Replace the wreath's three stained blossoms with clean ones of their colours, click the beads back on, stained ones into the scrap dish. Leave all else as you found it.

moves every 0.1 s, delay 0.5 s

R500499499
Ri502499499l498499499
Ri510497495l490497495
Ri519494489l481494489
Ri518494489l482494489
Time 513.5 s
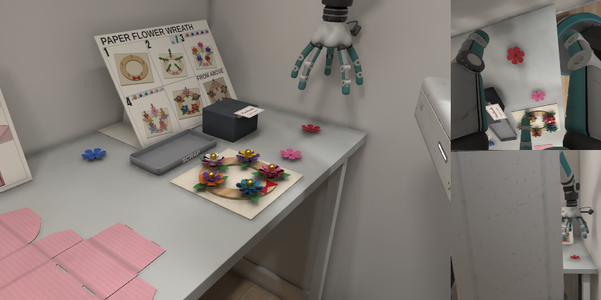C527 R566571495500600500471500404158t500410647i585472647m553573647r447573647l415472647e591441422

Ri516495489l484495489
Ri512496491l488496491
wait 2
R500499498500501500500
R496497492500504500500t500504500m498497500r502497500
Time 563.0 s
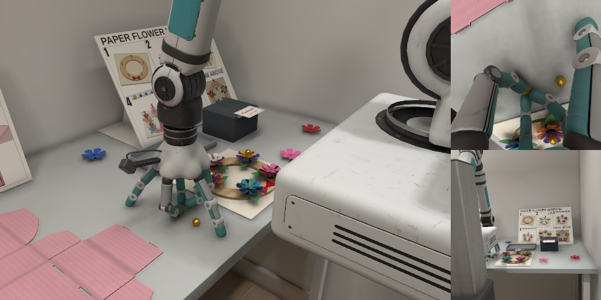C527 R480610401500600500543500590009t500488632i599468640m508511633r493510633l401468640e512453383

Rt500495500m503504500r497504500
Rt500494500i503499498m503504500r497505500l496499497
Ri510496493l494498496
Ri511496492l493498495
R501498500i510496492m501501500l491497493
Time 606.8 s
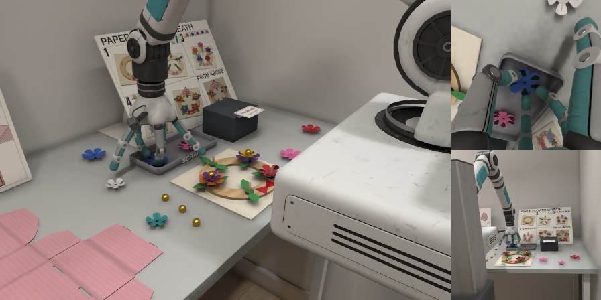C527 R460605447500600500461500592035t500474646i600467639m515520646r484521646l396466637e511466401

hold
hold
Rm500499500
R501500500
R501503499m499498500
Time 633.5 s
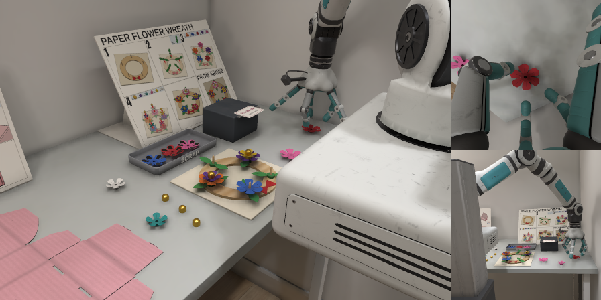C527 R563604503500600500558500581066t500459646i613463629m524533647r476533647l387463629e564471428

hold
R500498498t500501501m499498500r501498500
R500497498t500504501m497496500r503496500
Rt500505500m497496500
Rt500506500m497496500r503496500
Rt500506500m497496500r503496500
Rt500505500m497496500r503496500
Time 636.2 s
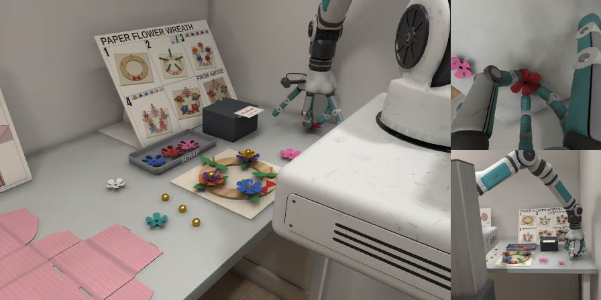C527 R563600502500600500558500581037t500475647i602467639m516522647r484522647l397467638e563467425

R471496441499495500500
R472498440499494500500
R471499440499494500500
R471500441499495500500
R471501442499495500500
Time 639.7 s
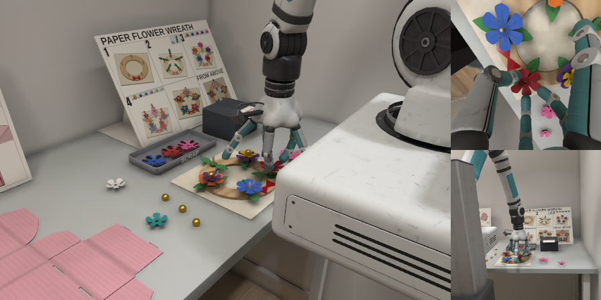C527 R527598431500600500538500592036t500475647i598468641m516522647r484522647l401467640e544442394

hold
R501501500
hold
hold
Rl496499497
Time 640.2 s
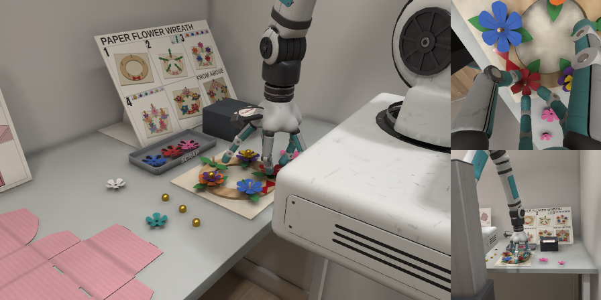C527 R527601431500600500538500592036t500475647i598468641m516522647r484522647l401467640e543444396

Rt500500498i504499497m500500499r500500499
Rt500491499i510497492m504507500r495507500l490497492
Rt500485500i512496491m507511500r492511500l491498493
Rt500485501i510497492m508511501r492511501l486496488
Ri506498495m505507500r495507500
Ri504499496l492497492
Ri503499498l496499496
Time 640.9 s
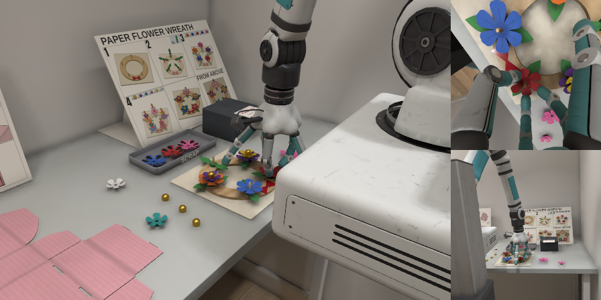C527 R527602431500600500538500592036t500475646i599468640m516522646r484521646l400467640e543445397

Rl497499497
hold
hold
R500495500
R501490500l498499498
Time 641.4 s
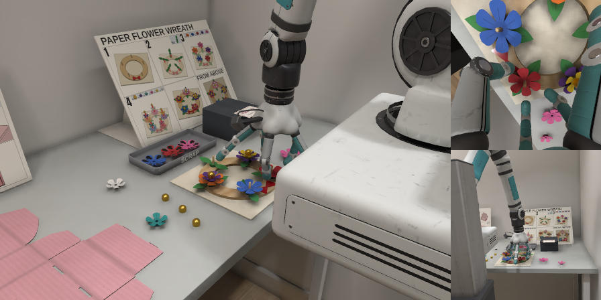C527 R527602432500600500538500592066t500459647i612464629m524533646r476533647l389464631e543445397

R503484503500501500500
R505481508500502500500
R511482519500503500500l500500499
R517486529500505500500
R522492538500506500500
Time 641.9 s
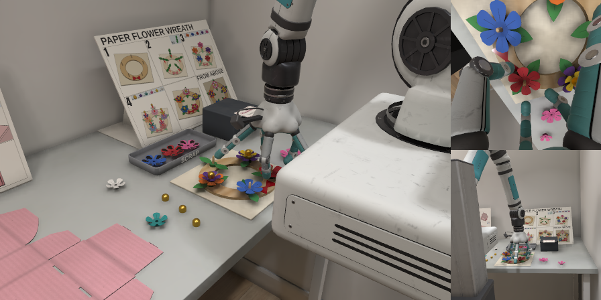C527 R527600432500600500538500592066t500459647i613463629m524533646r476533646l388464630e544443396

R524496541500506500500
R521499538500506500500l498499498
R517501532500506500500l498499498
R512504523500505499500
R508506514501504499500l496499496
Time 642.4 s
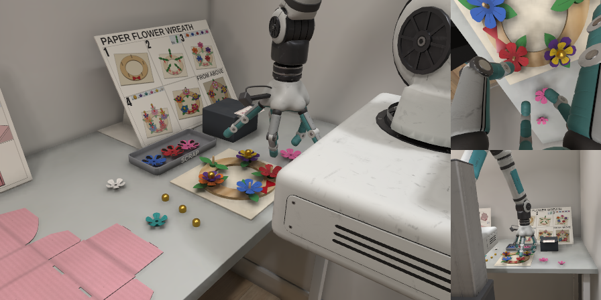C527 R532592442500600500544500590066t500459647i613463629m524533646r476533646l390464632e549441393

R504504506501502500500
R502500501
hold
R500499499
hold
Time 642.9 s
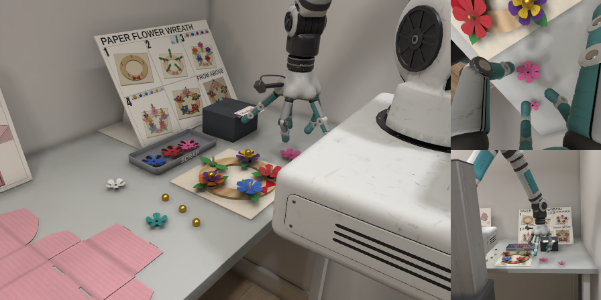C527 R542593460500600500554500584066t500459647i613463629m524533646r476533646l391464633e554447404

hold
R501511500500499500500
R501522501
R501525501500499500500
R501521501
R501514500
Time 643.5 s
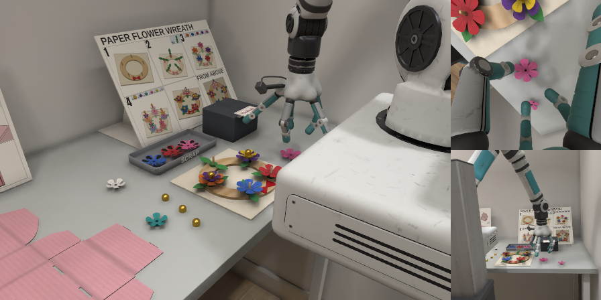C527 R542594461500600500554500584066t500459647i613463629m524533646r476533646l391465633e554447404

R501508499
hold
R500500499
hold
hold
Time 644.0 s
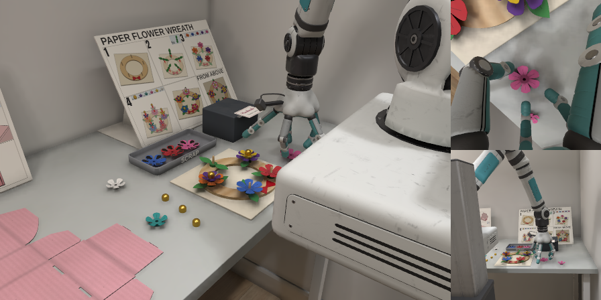C527 R543605461500600500553500585066t500459647i613463629m524533646r476533646l391465633e552453411

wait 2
R500499498t500504500m498498500r502497500
Rt500506500m497496500r503496500
Rt500506500
Rt500506500m498496500r503496500
Rt500506500m498496500r503496500
Rt500506500m497496500r503496500
Rt500506500m497497500r503496500
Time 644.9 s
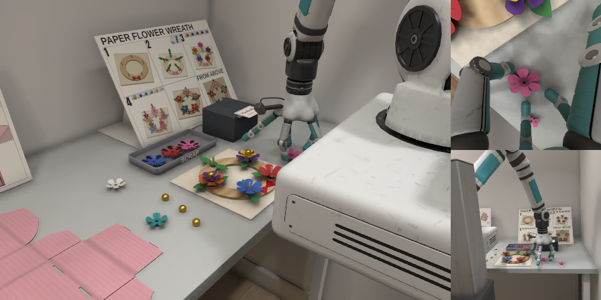C527 R542606461500600500553500585063t500461647i613463629m523533646r477532646l391465633e552454413

Rt500506500m497497500r503496500
Rt500506500m497496500r503496500
Rt500506500r503496500
Rt500502499m500499500r501499500
Rt500505497i498501502m499498498r502498498l498499498
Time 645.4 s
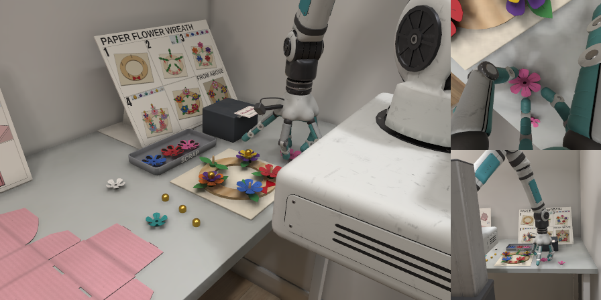C527 R542606461500600500553500585047t500470647i613463629m520527646r481526647l391465633e552454413

Ri495501504l501500501
Ri494502505l502501502
Ri494502505l503501502
Ri494502505l503501502
R500499499i494502505
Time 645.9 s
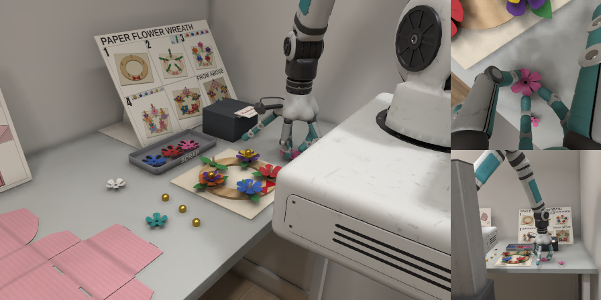C527 R542606461500600500553500585038t500476647i613463629m517524647r484523647l391465633e552454413

R500495499i494502504l504501503
R500490499500499500500i497501502l505502504
R499482499
R496474497500498500500i497501502r501497499
R485469492500496500500
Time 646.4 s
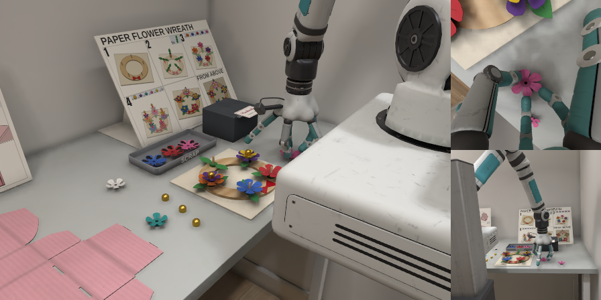C527 R542606461500600500553500585038t500476646i605466636m517524646r484523646l395466636e552454413

R472469487500494500500l500500499
R458477483500493500500
R449487480500492500500l501500500
R445495478500492500500l502500501
R445498479500492501500
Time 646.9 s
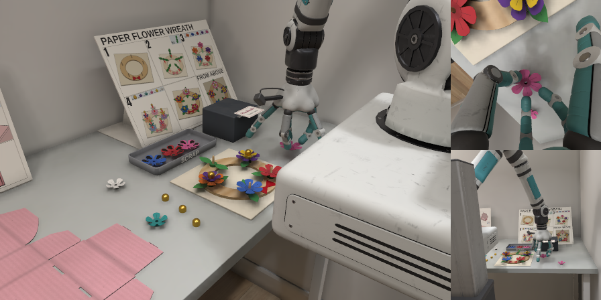C527 R541599461500600500551500586038t500476646i600467639m517524646r484523646l400468640e552450408

R447501480499492501500
R452503482499493501500
R464509487500495501500
R478513491
R490513496
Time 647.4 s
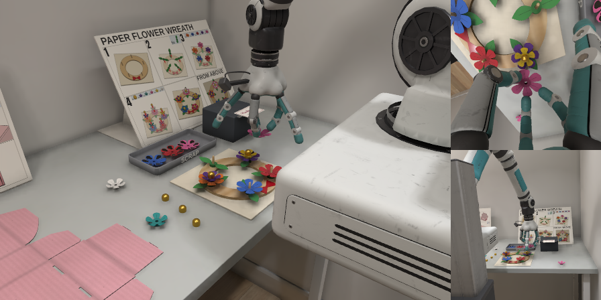C527 R514588450501600501538499593038t500476646i598468641m517524646r484523646l402468640e541444395

R498510499
R502505500
hold
R501499500
hold
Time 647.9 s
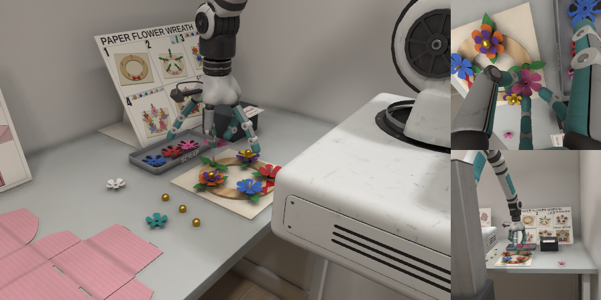C527 R494593443501600500529499596038t500476646i598468641m517524646r484523646l402468640e531448396

R501500500
R501502500
R502504499
R502505499
R501505499
R501504499
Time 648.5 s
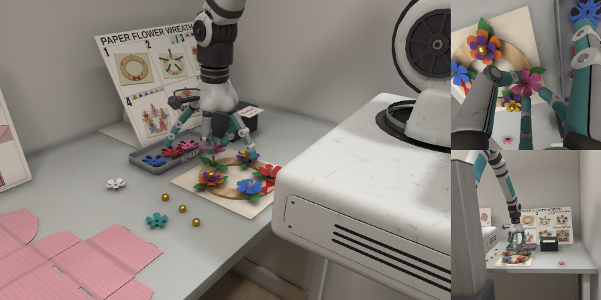C527 R494595443500600500529500596038t500476646i598468641m517524646r484523646l402468640e530449396

R501504500
R501504500
R501504500
R501503499
R501503500
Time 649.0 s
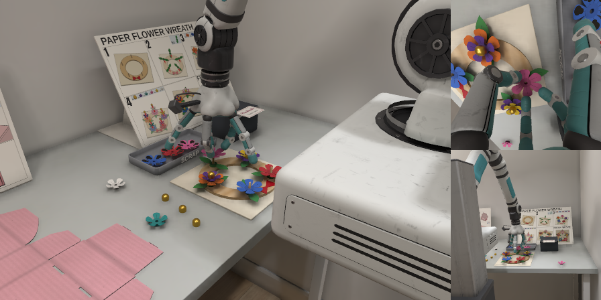C527 R494597442500600500529500596038t500476646i598468641m517524646r484523646l402468640e529450398

R501504500
R501504500
R500503500
hold
hold
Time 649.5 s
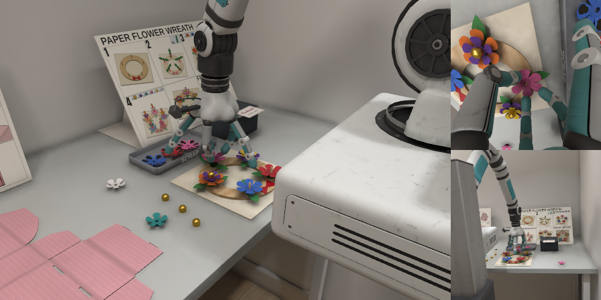C527 R494600442500600500529500596038t500476646i598468641m517524646r484523646l402468640e528452399

hold
Rt500499499i504499497m501500500r499500500l496499498
Rt500490500i510497492m504505501r495506500l490497493
Rt500484501i512496491m507509501r493510501l488496491
Rt500484501i512496491r493510501l489497491
